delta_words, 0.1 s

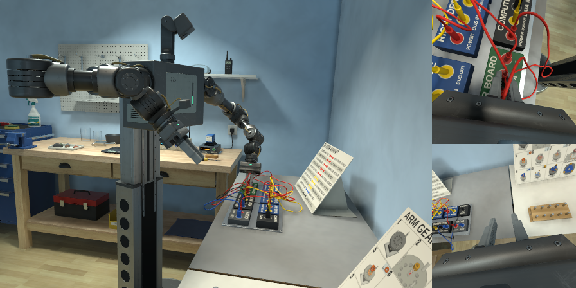R -44 182 847, 71 70 -8, -10 0 -99, 32. L 183 462 1511, -12 82 -56, -98 -1 20, 12. Base. Camera 513, 1 16 99, 100 -3 0

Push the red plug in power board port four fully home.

R right 0 L near 1 tipaway 0 open 20 B500500500
